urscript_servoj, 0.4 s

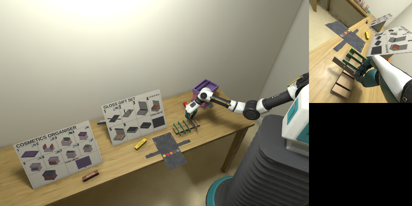R joints 30 2 67 30 -73 -52, 567 -162 853, 0 0 -100, 65 76 0, 0, tips 15 40 124, 24 53 125, 6 52 126, -10 41 58, -21 40 53. Torso joints 451. Base. Camera 338 846 1981, 33 -64 -69, -89 -45 -2
servoj([0.5242, 0.0298, 1.1710, 0.5276, -1.2815, -0.9148])
rq_move(255)
set_thumb([0.015, 0.040, 0.124])
set_index([0.024, 0.053, 0.125])
set_middle([0.006, 0.052, 0.126])
set_ring([-0.010, 0.041, 0.058])
set_little([-0.021, 0.040, 0.053])
set_torso([0.451])
set_base([0.000, 0.000, 0.0000])

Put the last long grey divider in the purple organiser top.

servoj([0.4818, 0.1062, 1.3491, 0.5317, -1.3423, -0.7309])
set_thumb([0.017, 0.057, 0.118])
set_index([0.022, 0.047, 0.122])
set_middle([0.006, 0.043, 0.121])
set_ring([-0.011, 0.042, 0.056])
set_little([-0.021, 0.041, 0.051])
set_base([0.000, 0.000, 0.0004])
